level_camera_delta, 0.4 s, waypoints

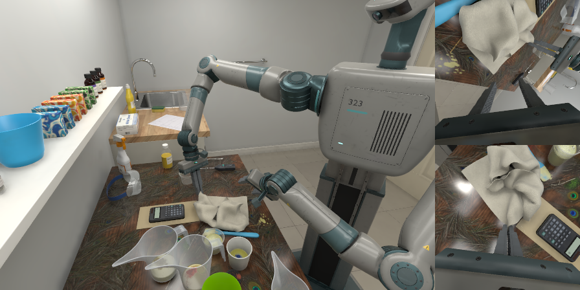R -85 675 821, 17 97 -19, -76 0 -66, 4. L 126 590 753, -28 62 74, -78 -59 20, 63. Camera 1508, 0 46 89, 100 0 0

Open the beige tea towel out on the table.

R500500500500500500501 L501501501524446437505
